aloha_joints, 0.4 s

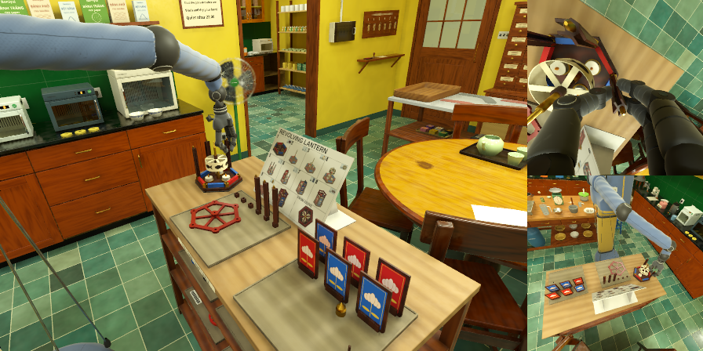R joints 85 -4 -110 44 -67 7 120, 972 123 139, 9 4 -100, 92 37 9, 2, tips 0 -13 176, 15 11 178, -15 11 178. Torso joints 900. Base. Camera 307 -1088 679, 52 72 -45, 80 -60 -5
[1.479, -0.072, -1.925, 0.774, -1.172, 0.131, 2.094, 0.01, 0.000, -0.013, 0.176, 0.015, 0.011, 0.178, -0.015, 0.011, 0.178, 0.900, 0.000, 0.000, 0.000]

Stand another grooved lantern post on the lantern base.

[1.477, -0.074, -1.926, 0.771, -1.171, 0.132, 2.092, 0.05, 0.000, -0.017, 0.176, 0.015, 0.015, 0.178, -0.015, 0.015, 0.178, 0.900, 0.000, 0.000, 0.000]
